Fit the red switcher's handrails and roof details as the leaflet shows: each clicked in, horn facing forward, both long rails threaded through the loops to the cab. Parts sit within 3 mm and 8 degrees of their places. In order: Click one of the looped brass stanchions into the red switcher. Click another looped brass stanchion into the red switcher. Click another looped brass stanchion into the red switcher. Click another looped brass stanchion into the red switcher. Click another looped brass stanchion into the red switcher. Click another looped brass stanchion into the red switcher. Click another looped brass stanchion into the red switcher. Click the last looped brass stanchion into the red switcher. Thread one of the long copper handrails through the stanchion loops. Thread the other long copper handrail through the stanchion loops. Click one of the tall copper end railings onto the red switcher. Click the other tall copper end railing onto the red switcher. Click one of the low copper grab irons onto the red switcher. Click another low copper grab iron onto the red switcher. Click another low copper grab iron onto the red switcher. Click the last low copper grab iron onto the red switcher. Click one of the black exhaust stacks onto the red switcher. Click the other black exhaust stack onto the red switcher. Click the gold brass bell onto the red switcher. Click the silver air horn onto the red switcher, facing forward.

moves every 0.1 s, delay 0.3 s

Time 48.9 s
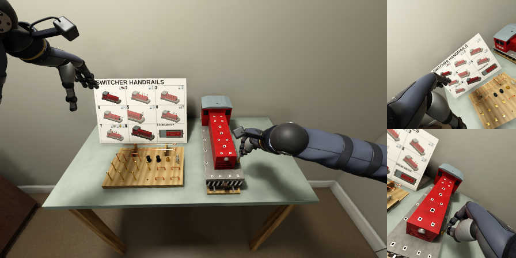C541 R542609344484598508509493599000t515541625i517554626m506544568r490541561l478540555e621566281 L424555349500600500502500400096t515512623i521394624m504394625r487393622l472396602e386568291

hold
R501501500
hold
hold
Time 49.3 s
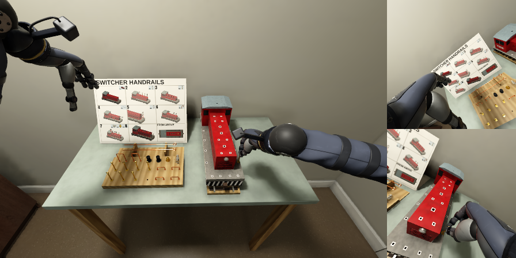C541 R541610344483598508509493599000t515541625i517554626m506544568r490541561l478540555e621567281 L424555349500600500502500400096t515512623i521394624m504394625r487393622l472396602e386568291

hold
R500501500
hold
R500502500
hold
R500502500t501505499i500495498
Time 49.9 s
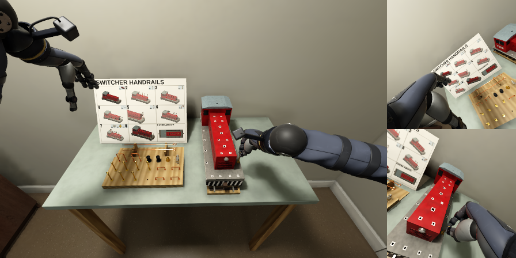C541 R542610344484598508509493599000t516541625i517554626m506544568r490541561l478540555e621567281 L424555349500600500502500400096t515512623i521394624m504394625r487393622l472396602e386568291

R500502501t501506498i500494498r500501499l500500499
Ri501494498m500500499r500501498l500501499
R500502500
hold
hold
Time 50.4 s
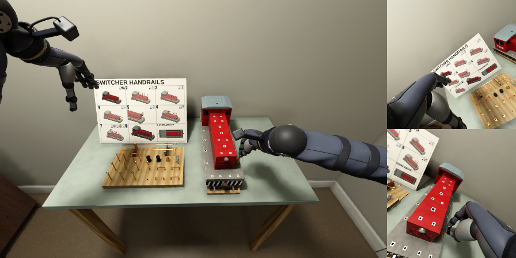C541 R542610344483598508509493599000t516541624i517553626m506544567r490542559l478541554e621567282 L424555349500600500502500400096t515512623i521394624m504394625r487393622l472396602e386568291

hold
R501503501
R500504501
hold
R500504500
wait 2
R500502501
R500501501
R500500500
R500499500
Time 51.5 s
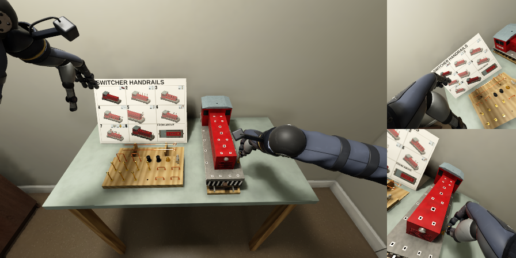C541 R542610344483598508509493599000t516541624i517553626m506544567r490542559l478541554e621567282 L424555349500600500502500400096t515512623i521394624m504394625r487393622l472396602e386568291

R500498501
R500498501t501505499i501495499l501500499
R500498500i500496499l501500500
Rm500500501r500500501
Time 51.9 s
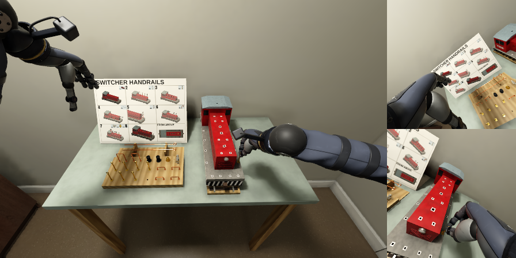C541 R541610344484598508509493599000t516541624i517553626m506544567r490542559l478541554e621567281 L424555349500600500502500400096t515512623i521394624m504394625r487393622l472396602e386568291

Rt501506498
hold
Rt501504499i501498499
R500500500t500501500i500499500
R500501500t500499500i500501500
Rt500498500i499502500
Rt500497500i499503500
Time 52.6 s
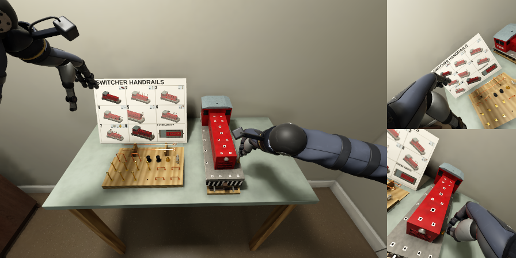C541 R541610344484598508509493599000t516541625i517553626m506544568r490542560l479541554e621567281 L424555349500600500502500400096t515512623i521394624m504394625r487393622l472396602e386568291

R500497500t500496500i499506500
R500492499t500491499i498516500m500500503r500500502l500500502
R501483499t500493499i498518499m500499504
R501479500i499508498m500500502r500500502
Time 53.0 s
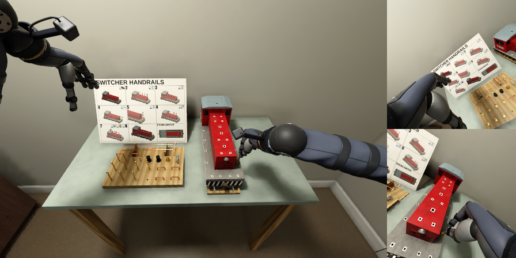C541 R541610344484598508509493599000t515538625i516553626m506544568r490542560l479541554e621567281 L424555349500600500502500400096t515512623i521394624m504394625r487393622l472396602e386568291

R500485500i500499499m500500502r500500502l500500502
Rm500500502r500500502
Rr500500502
Ri500498500m500500502l500499501
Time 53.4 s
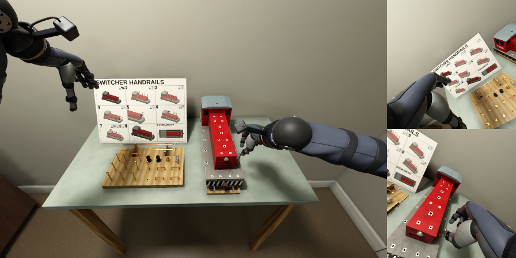C541 R542603344484598508509493599010t515531624i515567625m506544571r490542562l479541556e621564282 L424555349500600500502500400096t515512623i521394624m504394625r487393622l472396602e386568291

R500499500r500499501
R498496500r500499501l500499501
R495491499
R493487499r500499501l500500501
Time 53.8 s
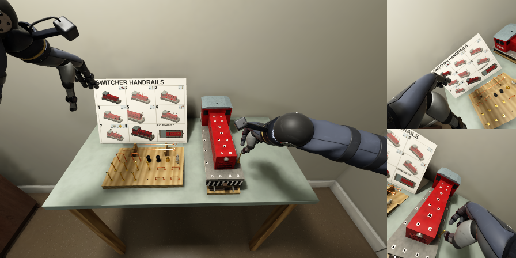C541 R542602344484598508509493599008t516530624i515563625m506543574r490541565l478540558e621564282 L424555349500600500502500400096t515512623i521394624m504394625r487393622l472396602e386568291

R491485499
R486487498l501500501
R482491498e488494515
R476495497
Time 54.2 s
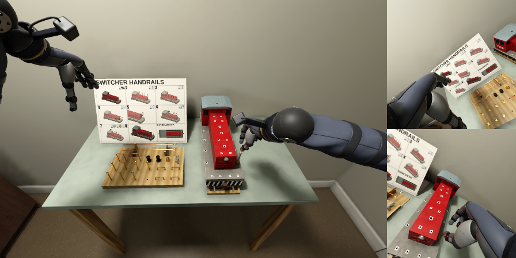C541 R539597344483598508509493599008t516530624i515563625m506544574r490540566l478540559e619562285 L424555349500600500502500400096t515512623i521394624m504394625r487393622l472396602e386568291

R472496497
R470498497
R469498497499500500500
R467498496
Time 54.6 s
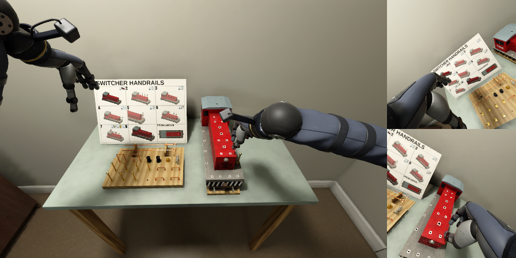C541 R529595343483598508509493599008t516530624i515563625m506544574r490540566l479539560e612561293 L424556349500600500502500400096t515512623i521394624m504394625r487393622l472396602e386569291

R465497495
R464498496
R463500496
R463505497
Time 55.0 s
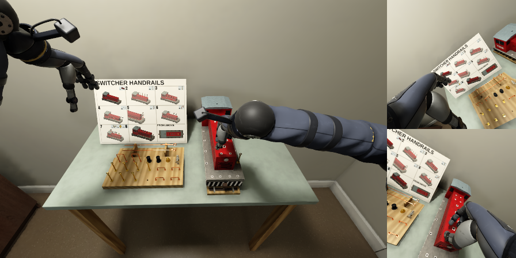C541 R513594341483598507509494599008t516530624i515563625m506544574r490540566l479539560e600561303 L424556349500600500502500400096t515512623i521394624m504394625r487393622l472396602e386569291

R464510497
R464513497
R464514496
R464514496
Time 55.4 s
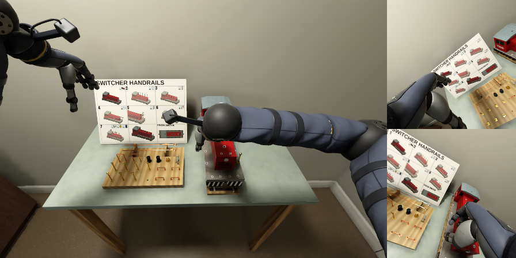C541 R499596340484598507509494599008t516530624i515563625m506544574r490540566l479539560e585562311 L424556349500600500502500400096t515512623i521394624m504394625r487393622l472396602e386569291

R464514496
R464513496
R465512496
R466512497
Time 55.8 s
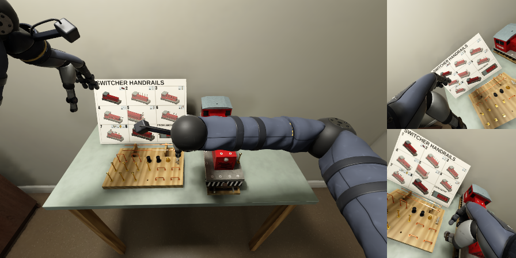C541 R483602338484598507509494599008t516530624i515563625m506544574r490540566l479539560e569564315 L424556349500600500502500400096t515512623i521394624m504394625r487393622l472396602e386569291

R466512497
R468512497
R470512497
R472512498
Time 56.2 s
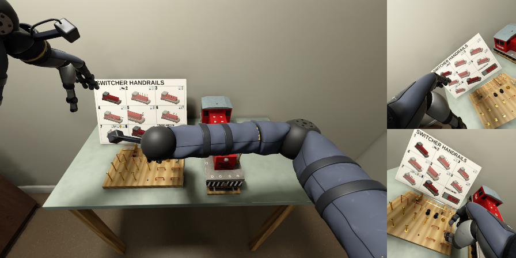C541 R468608337484598507509494599008t516530624i515563625m506544574r490540566l479539560e554567316 L424556349500600500502500400096t515512623i521394624m504394625r487393622l472396602e386569291

R474512498
R477512498
R479511498
R481510498
